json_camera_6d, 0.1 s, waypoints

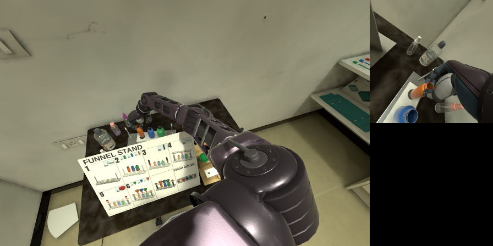R -246 21 760, 0 61 79, -100 5 -4, 14, tips 12 24 104, 20 49 106, 5 52 105, -8 36 47, -18 35 42. Base. Head -42 52. Camera 744, 0 -61 -79
{"arm": {"position": [-0.246, 0.021, 0.760], "rotation": [0.060, 0.790, -0.610, -0.998, 0.047, -0.037], "gripper": 0.014, "thumb": [0.012, 0.024, 0.104], "index": [0.020, 0.049, 0.106], "middle": [0.005, 0.052, 0.105], "ring": [-0.008, 0.036, 0.047], "little": [-0.018, 0.035, 0.042]}, "base": [0.000, 0.000, 0.000], "head": [-0.741, 0.914]}

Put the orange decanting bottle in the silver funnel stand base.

{"arm": {"position": [-0.245, 0.027, 0.768], "rotation": [0.060, 0.769, -0.636, -0.998, 0.040, -0.045], "gripper": 0.000, "thumb": [0.013, 0.038, 0.100], "index": [0.019, 0.042, 0.104], "middle": [0.005, 0.045, 0.102], "ring": [-0.009, 0.035, 0.048], "little": [-0.018, 0.035, 0.042]}, "base": [0.001, 0.001, 0.000], "head": [-0.724, 0.912]}
